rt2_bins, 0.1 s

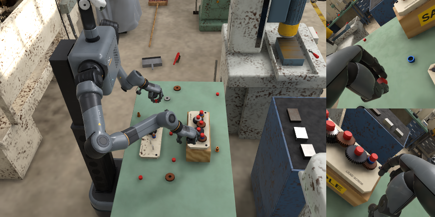R 510 -221 163, 0 0 -100, 99 12 0, 43, tips 17 6 120, 27 87 121, 6 44 75, -13 40 67. L 303 139 110, 3 1 -100, -96 -28 -3, 10, tips 16 -31 123, 24 -56 124, 6 -58 125, -13 -42 57. Base. Camera 528 -1193 1358, -10 71 -70, 99 9 -5

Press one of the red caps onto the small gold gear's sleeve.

0 128 128 128 128 128 128 141 128 128 128 128 128 128 128 128 128 128 128 128 128 110 128 127 127 124 255 128 128 128 128 128 128 128 128 128 128 128 128 128 128 128
